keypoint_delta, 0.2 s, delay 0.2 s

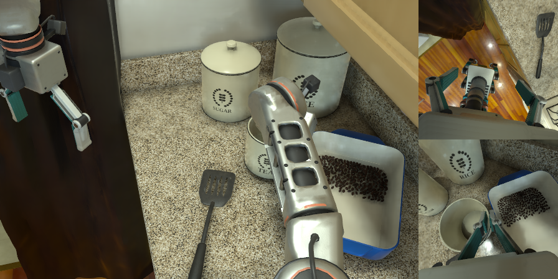R 195 667 727, 31 79 53, 86 0 -50, 6. L -284 533 604, 0 100 0, 86 0 -50, 144. Camera 766, 0 67 74, 100 0 0

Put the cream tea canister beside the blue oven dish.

R499503500505499497495499503 L499500500
